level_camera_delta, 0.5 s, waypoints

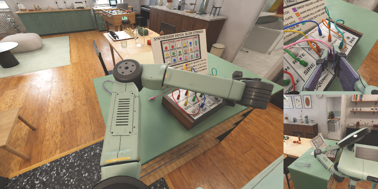R 374 373 413, 28 63 72, 94 -1 -35, 10. Base. Head -26 43. Camera 469, 0 68 73, 100 0 0

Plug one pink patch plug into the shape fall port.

R500503500488501505490 B500500500
